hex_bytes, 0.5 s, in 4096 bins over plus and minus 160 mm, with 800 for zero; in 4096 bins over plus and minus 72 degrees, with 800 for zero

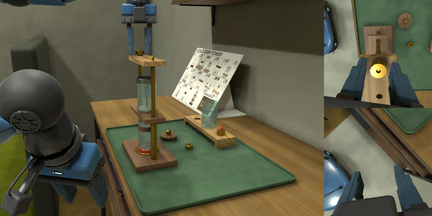R -133 284 417, 10 89 45, 98 0 -22, 50. L -65 65 804, 0 100 0, 99 0 12, 36. Base. Camera 378, 0 29 96, 100 0 0

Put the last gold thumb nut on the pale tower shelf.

80080080080080080076E8238047027FD7E37CB9D2800800800
